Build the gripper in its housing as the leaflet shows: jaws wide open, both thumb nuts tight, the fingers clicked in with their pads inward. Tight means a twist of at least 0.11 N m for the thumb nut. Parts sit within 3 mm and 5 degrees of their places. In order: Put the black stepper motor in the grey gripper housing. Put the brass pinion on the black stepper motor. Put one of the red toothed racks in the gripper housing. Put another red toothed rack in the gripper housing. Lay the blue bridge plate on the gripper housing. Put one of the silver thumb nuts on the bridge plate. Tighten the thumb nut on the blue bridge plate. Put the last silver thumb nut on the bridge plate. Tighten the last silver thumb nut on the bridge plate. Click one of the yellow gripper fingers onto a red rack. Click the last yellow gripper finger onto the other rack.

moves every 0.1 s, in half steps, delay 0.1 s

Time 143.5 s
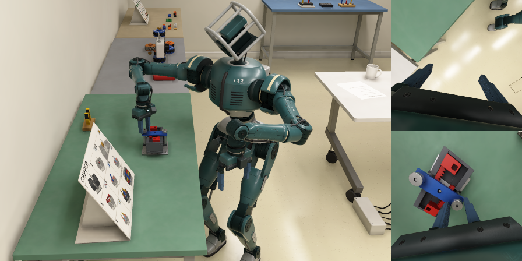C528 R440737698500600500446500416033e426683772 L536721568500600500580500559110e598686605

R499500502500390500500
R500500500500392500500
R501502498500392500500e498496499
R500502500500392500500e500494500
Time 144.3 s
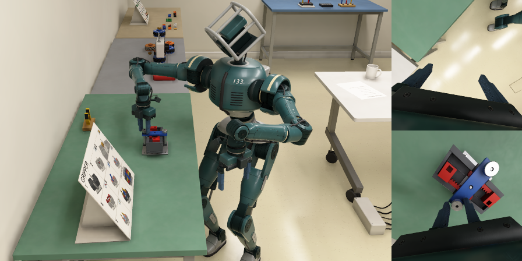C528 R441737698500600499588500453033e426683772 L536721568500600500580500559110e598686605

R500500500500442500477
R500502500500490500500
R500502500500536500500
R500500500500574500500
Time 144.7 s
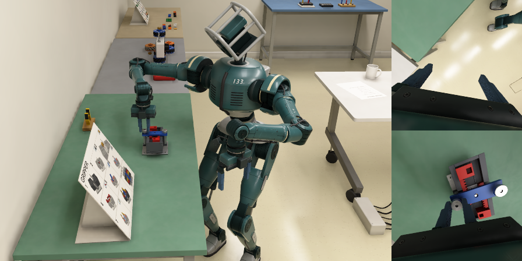C528 R441737698500600499600500491024e426683772 L536721568500600500580500559110e598686605

R500500500500598500500
R500500500500608500500e498496499
R500500500500608500500e498492499
R500500500500608500500
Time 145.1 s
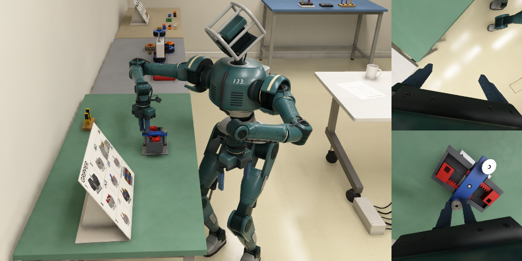C528 R441737698500600499573500431024e426683772 L536721568500600500580500559110e598686605

R500500500500608500500
R500502500500608500500
R500502500500608500500
R500502500500608500500
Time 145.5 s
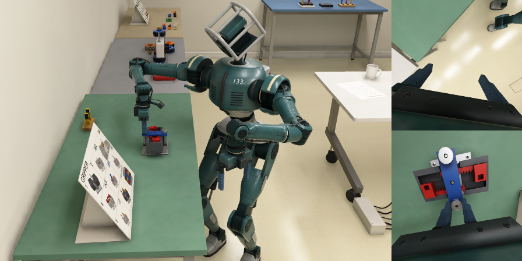C528 R441737698499600500499500400024e426683772 L536721568500600500580500559110e598686605

R500502500500610500500e498496499
R500500500500610500500e500494500
R499500502500610500500e500498500
R500500500500608500500
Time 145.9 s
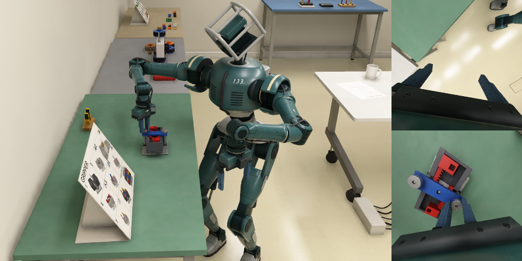C528 R441737698499600500426500433024e426683772 L536721568500600500580500559110e598686605

R500500500500610500500
R500500500500608500500
R499498502500608500500
R499498502500610500500e501494503 Le500502500
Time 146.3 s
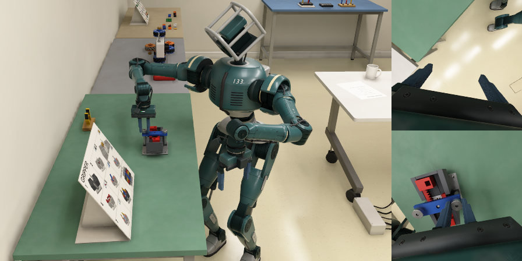C528 R440737698500600501400500508024e426683771 L536721568500600500580500559110e598686605

R499498502500608500500
R499498502500608500500
R501498503500610500500
R499498502500608500500
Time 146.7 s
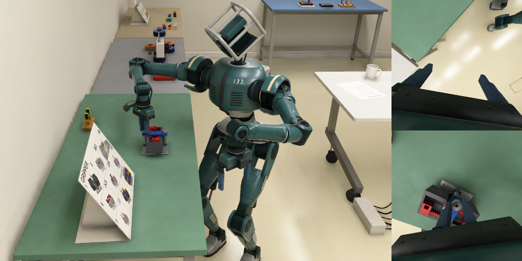C528 R440737698500600500438500579024e426683772 L536721568500600500580500559110e598687605

R499498502500608500500
R499500502500608500500e499496502
R499500502500608500500e499494502
R499500502500608500500e500496500
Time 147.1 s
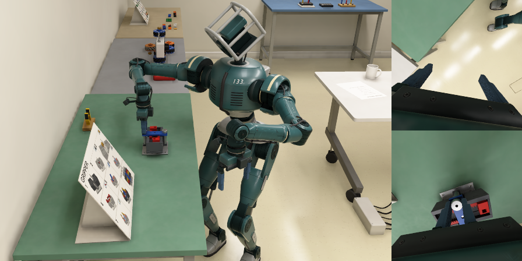C528 R441737698500600500516500599024e426683772 L536721568500600500580500559110e598687605

R500500500500604500500
R500500500500586500500
R500500500500564500500
R500500500500534500500
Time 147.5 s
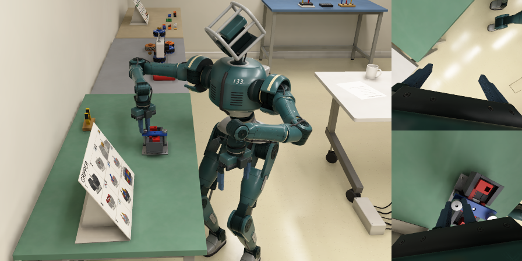C528 R441737698500600500579500561024e426683772 L536721568500600500580500559110e598687605

hold
hold
R500502500500476500514
R499502502500450500509
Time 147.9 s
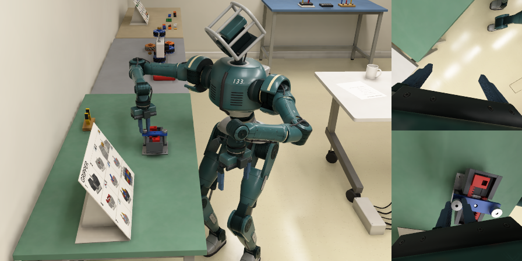C528 R441737698500600500587500549024e426683772 L536721568500600500580500559110e598687605

R500500500500424500500
R500500500500402500500
R500500500500392500500
R500500500500392500500e500494500 Le500502500
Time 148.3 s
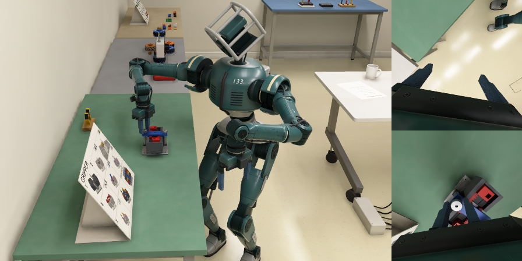C528 R441738698501600500549500587033e426684772 L536721568500600500580500559110e598687605

R500500500500390500500e500492500
R501498498498392499500
R500498500500390500500
R499500502500392500500
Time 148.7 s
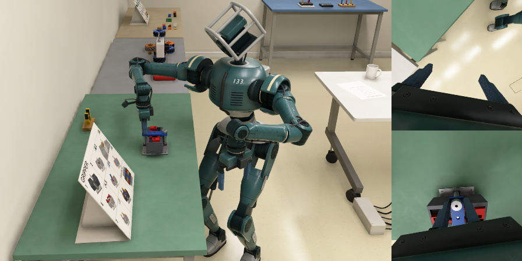C528 R441738698501600500469500595033e426683772 L536721568500600500580500559110e598687605

R502500501500392500500
R502500501500392500500
R500500500500390500500e499496502 Le500502500
R499500502500390500500e501494503
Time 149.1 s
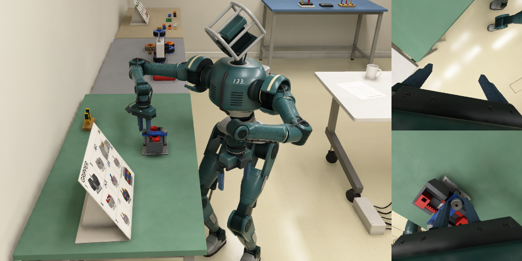C528 R441737698500600501410500543033e426683772 L536721568500600500580500559110e598687605

R500500500500392500500e501498503
R500500500500392500500e499500502
R500500500500392500500
R500500500500390500500
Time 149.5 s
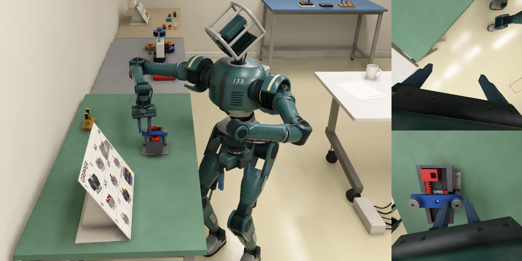C528 R441737698500600501407500463033e426683772 L536721568500600500580500559110e598687605

R500500500500390500500
R498500499500392500500
R498498499500392500500
R500500500500392500500e498496499
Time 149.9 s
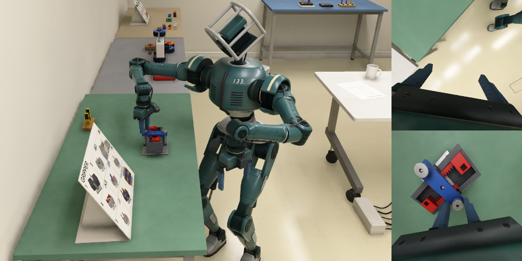C528 R441737698499600500465500406033e426683772 L536721568500600500580500559110e598687605

R500502500500392500500e500494500
R500500500500392500500e500496500
R500500500500392500500
R500500500500390500500
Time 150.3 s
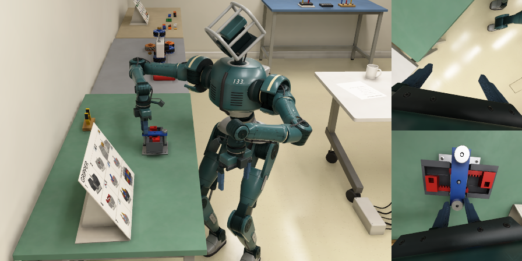C528 R441737698499600499545500410033e426683772 L536721568500600500580500559110e598687605

R500500500502390501500
R500500500502396501500
R501500498500414500500
R501500498500442500477
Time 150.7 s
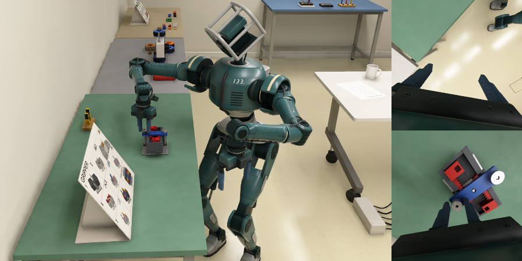C528 R441737698500600500596500471033e426683772 L536721568500600500580500559110e598687605

R500500500500490500500
R499500502500536500500
R500500500500574500500e500494500 Le500502500
R500500500500598500500e500492500
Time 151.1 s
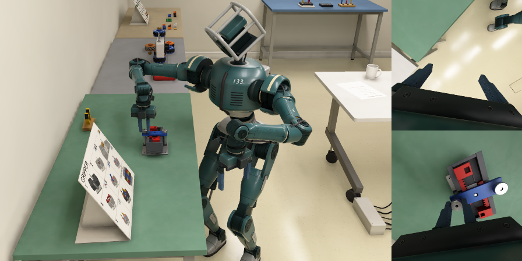C528 R441737698500600500598500483024e426684772 L536721568500600500580500559110e598687605

R500500500500608500500
R499500502500610500500
R497500501500608500500
R497500501500610500500
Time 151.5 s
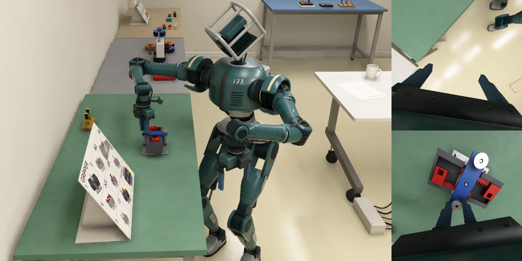C528 R441738698500600500558500419024e426683772 L536721568500600500580500559110e598687605

R498500499500610500500
R498500499500610500500e500496500 Le500502500
R497502501500610500500e499494502
R497502501500608500500e501498503
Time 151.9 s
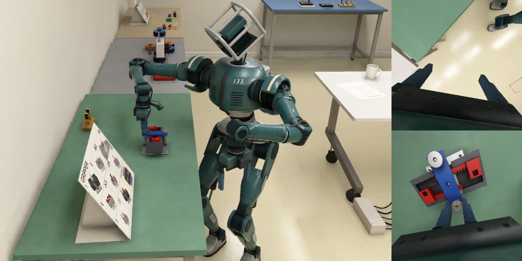C528 R441738698500600500479500402024e426683772 L536721568500600500580500559110e598687605

R497502501500608500500e501500503
R499500502500610500500e499500502
R499500502500610500500e501500503
R499502504500608500500e501500503
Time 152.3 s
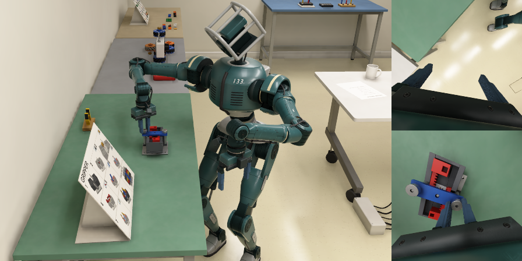C528 R441738698500600500414500449024e426683772 L536721568500600500580500559110e598687605

R499502504500608500500
R500502504500608500500
R501502503502610501500
R501502503502610501500
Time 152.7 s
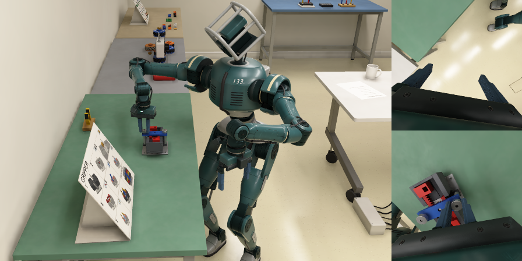C528 R440738698500600500404500527024e426683772 L536721568500600500580500559110e598687605

R501502503500610500500
R499502502501608498500e499496502
R499502502501608498500e500494500
R501502503500608500500e500498500
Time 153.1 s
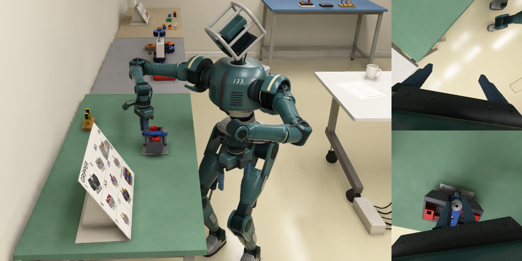C528 R440738698500600500455500589024e426683772 L536721568500600500580500559110e598687605

R501502503500608500500
R501502503500610500500
R501500503500608500500
R501500503501602498500
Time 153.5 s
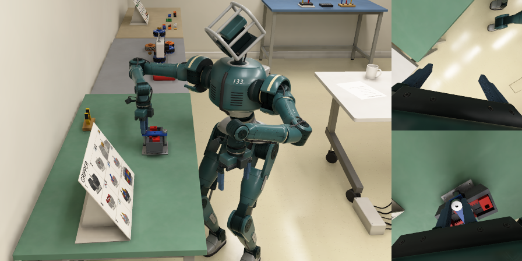C528 R440738698500600500535500593024e426683772 L536721568500600500580500559110e598687605

R502500501501586498500
R502502501500562500500e498496499
R502502501500534500500e500494500
hold
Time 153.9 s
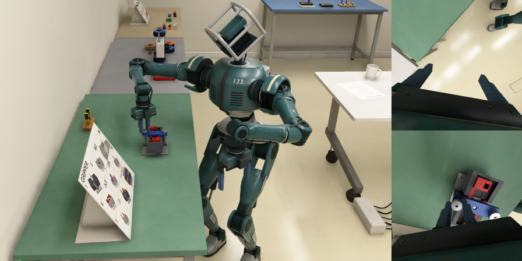C528 R441738698500600499584500554024e426683772 L536721568500600500580500559110e598687605

hold
hold
R502500501500476500514
R500500500500450500509
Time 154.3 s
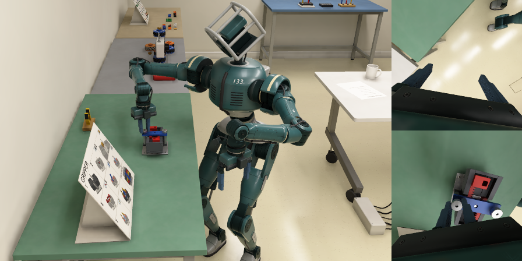C528 R441738698500600499587500550024e426683772 L536721568500600500580500559110e598687605

R500500500500422500500
R500500500500402500500
R500502500500392500500
R500500500500392500500
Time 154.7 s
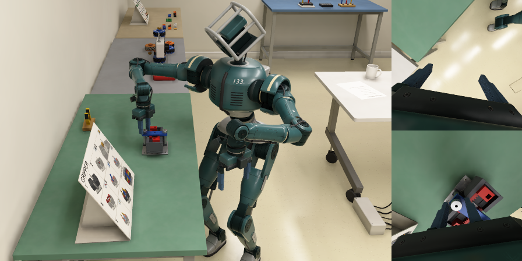C528 R441738698500600500548500588038e426683772 L536721568500600500580500559110e598687605

R501498498500392500500e499494497 Le500502500
R501498498500392500500e499492497
R498500499500390500500
R499500502500392500500
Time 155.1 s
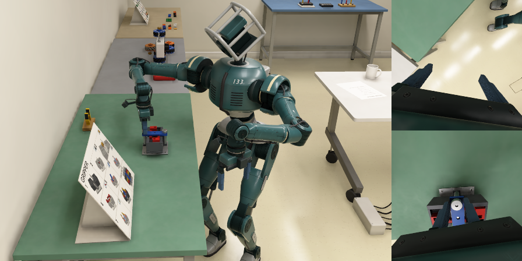C528 R441738698500600500469500595033e426683772 L536721568500600500580500559110e598687605

R499500502500392500500
R500500500500392500500
R500500500500392500500
R500500500500392500500e499496502
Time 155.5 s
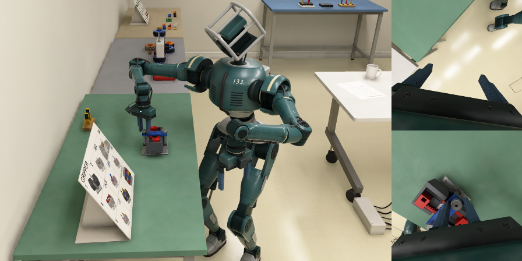C528 R440738698500600501409500542033e426683772 L536721568500600500580500559110e598687605

R500500500500392500500e499494502
R500500500500390500500e499496502
R502500501500392500500
R500500500500390500500
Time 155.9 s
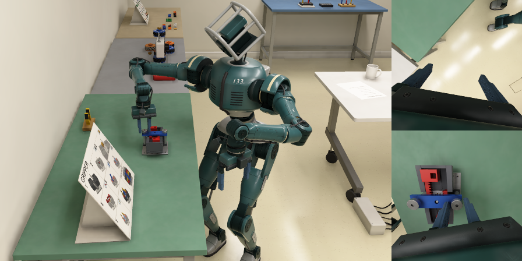C528 R441738698500600501408500462033e426683772 L536721568500600500580500559110e598687605

R500502500500392500500
R500502500500392500500
R500500500500392500500
R500498500500392500500
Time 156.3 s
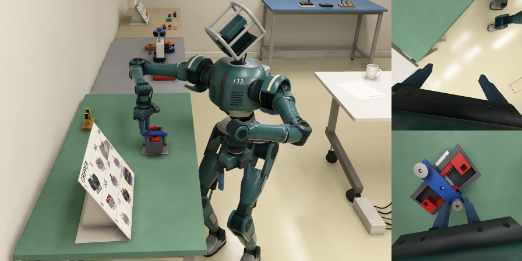C528 R441738698499600500466500406033e426683772 L536721568500600500580500559110e598687605

R500500500500392500500e500494500 Le500502500
R500500500500392500500e500492500
R498498499500390500500
R500500500502392501500
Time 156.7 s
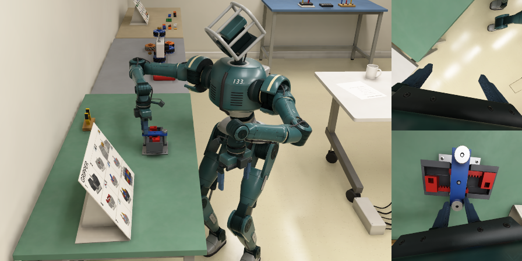C528 R441738698499600499545500411033e426683772 L536721568500600500580500559110e598687605

R500500500502392501500
R500500500500396500500
R499500502500414500500
R500500500500442500477
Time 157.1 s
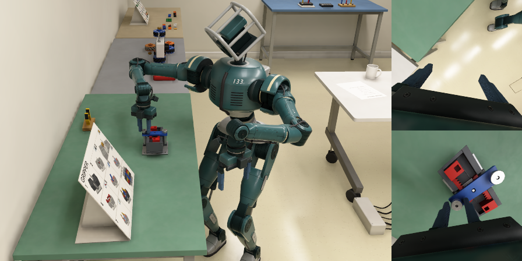C528 R441738698500600500596500472033e426683772 L536721568500600500580500559110e598687605

R498500499500490500500
R500500500500536500500
R500500500500574500500e498494499
R500500500500598500500e499492497
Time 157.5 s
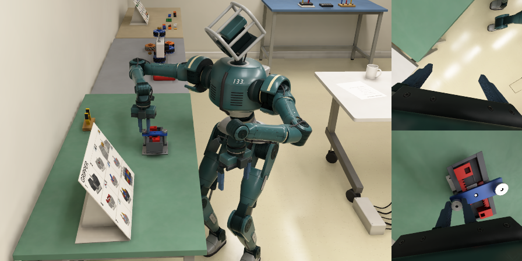C528 R441738698500600500599500483024e426684772 L536721568500600500580500559110e598687605

R500500500500606500500
R500500500500610500500
R498500499500610500500
R498500499500608500500
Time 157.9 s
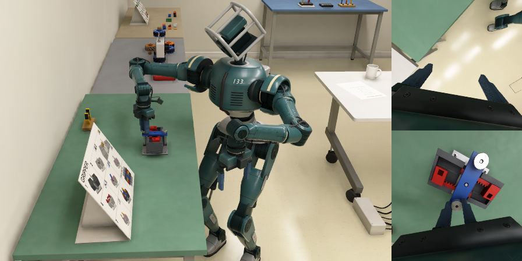C528 R441738698500600500558500419024e426683772 L536721568500600500580500559110e598687605

R497500501500608500500
R497500501500608500500e499496502
R497500501500610500500e500494500
R497500501500610500500e500496500
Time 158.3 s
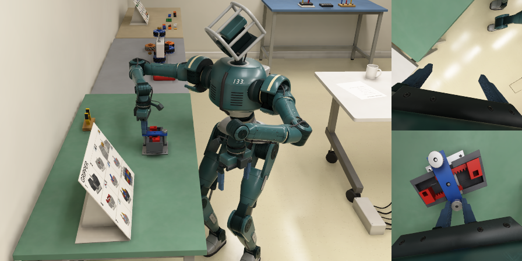C528 R441738698500600500480500402024e426683772 L536721568500600500580500559110e598687605

R497500501500610500500
R497500501500608500500
R497500501500608500500
R497500501500610500500
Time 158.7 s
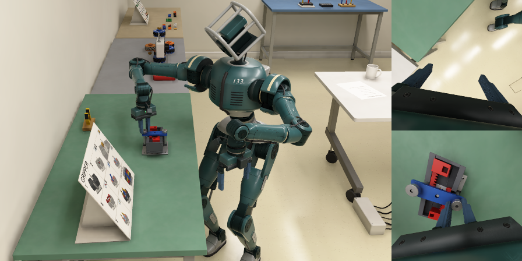C528 R441738698500600500415500448024e426683771 L536721568500600500580500559110e598687605

R497500501500610500500
R497500501500608500500e499496502
R499500502500610500500e499494502
R499500502500610500500e499496502
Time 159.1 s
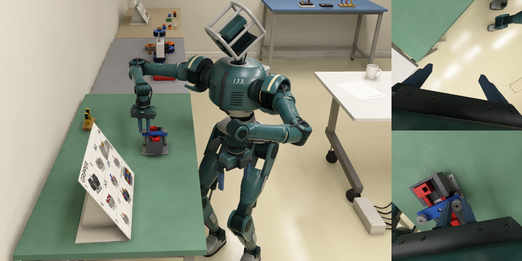C528 R440738698500600500404500526024e426683771 L536721568500600500580500559110e598687605

R499500502500610500500
R499500502500608500500
R501500503500608500500
R502500501500608500500
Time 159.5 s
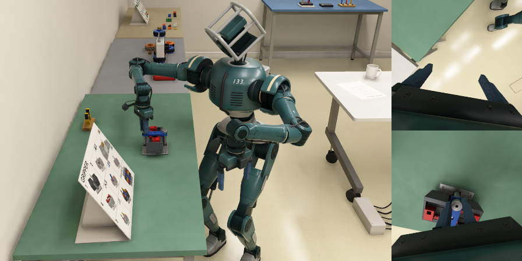C528 R440738698500600500455500589024e426683772 L536721568500600500580500559110e598687605

R502500501500610500500
R502500501500610500500e500496500 Le500502500
R502500501500608500500e499494502
R502500501500606500500e500498500
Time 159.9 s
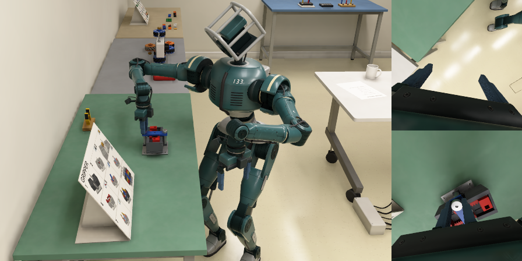C528 R440738698500600500534500594024e426683772 L536721568500600500580500559110e598687605

R502500501500584500500
R502500501500562500500
R500500500500532500500
R500500500500510500500
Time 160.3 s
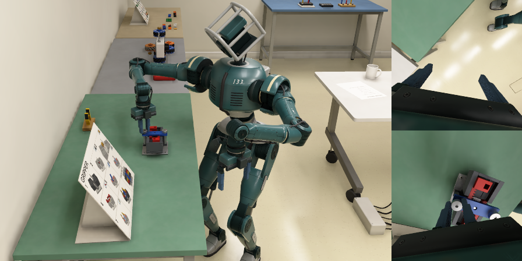C528 R440738698500600500584500554024e426683772 L536721568500600500580500559110e597688605

hold
hold
R500500500500478500515
R502502501500452500509
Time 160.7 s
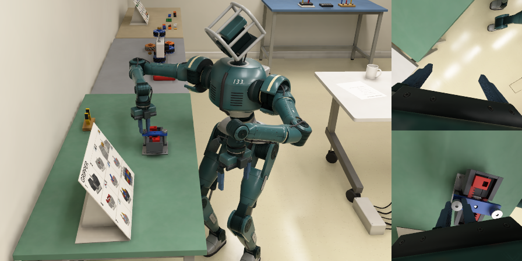C528 R440738698500600500586500550024e426683772 L536721568500600500580500559110e597688605

R502502501500424500500
R500500500500404500500
R498500499500398500500
R498500499500394500500e498494499
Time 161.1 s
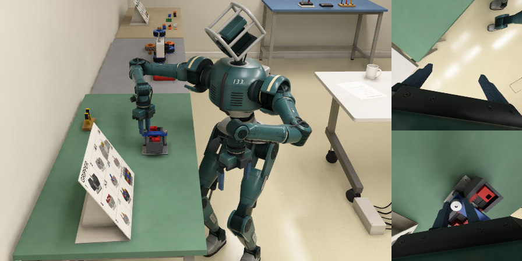C528 R441738698500600500549500587033e426684772 L536721568500600500580500559110e597688605

R500500500500394500500e500492500
R500500500500394500500
R500500500500394500500
R500500500500394500500
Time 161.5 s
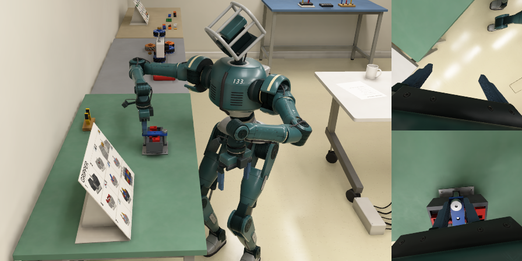C528 R440738698500600500471500596033e426683772 L536721568500600500580500559110e598687605

R500500500500394500500
R500500500500396500500
R498498499500394500500
R498500499500394500500e500494500 Le500502500
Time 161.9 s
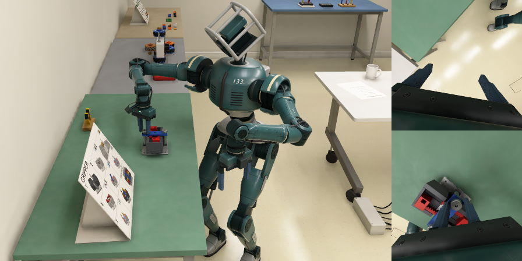C528 R440738698500600501411500546033e426684772 L536721568500600500580500559110e598687605

R500502500500394500500e500492500
R500500500500394500500
R500500500500394500500
R500500500500394500500
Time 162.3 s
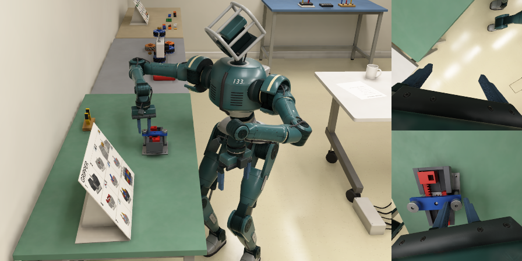C528 R440738698500600501405500468033e426683772 L536721568500600500580500559110e598687605

R500500500500394500500
R500500500500392500500
R500500500500394500500
R500500500500398500500e499496502
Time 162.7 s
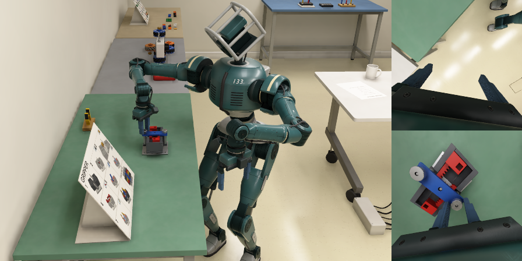C528 R440738698499600500457500410033e426684772 L536721568500600500580500559110e598687605

R500500500500416500500e498492499
R500498500500442500477
R500498500500490500500
R500500500500536500500
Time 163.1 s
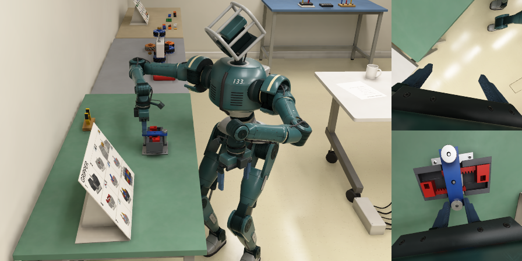C528 R440738698499600500518500402032e426683772 L536721568500600500580500559110e598688605

R502502501503574499500
R502502501501596498500
R502500501500606500500
R502500501500606500500
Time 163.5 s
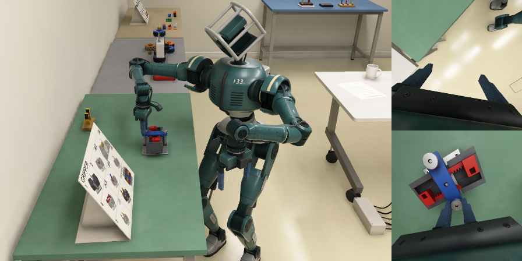C528 R440738698500600500471500404024e426683772 L536721568500600500580500559110e597687605

R502500501500606500500
R500500500500606500500e498496499
R500500500500608500500e500492500
R500500500500608500500
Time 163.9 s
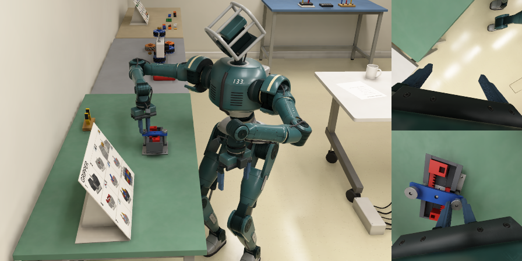C528 R440738698500600500411500454024e426683772 L536721568500600500580500559110e598688605

R500500500500606500500
R500500500500606500500
R500500500500608500500
R500500500500606500500
